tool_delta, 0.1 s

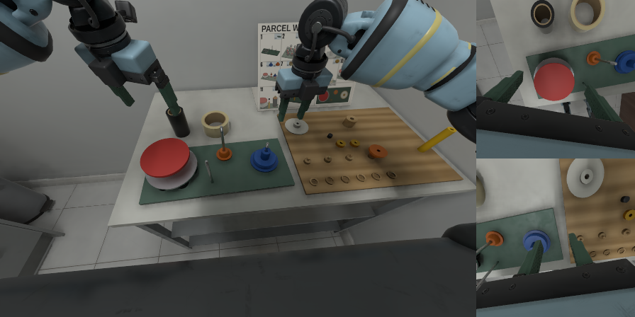R 150 294 362, 0 100 0, 99 0 17, 46. L -195 218 306, 4 99 12, 96 0 -28, 110. Base. Head -5 54. Camera 443, 0 81 58, 100 0 0

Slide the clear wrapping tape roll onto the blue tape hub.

R514523502500500502500 L535513511500501500500 B500500500
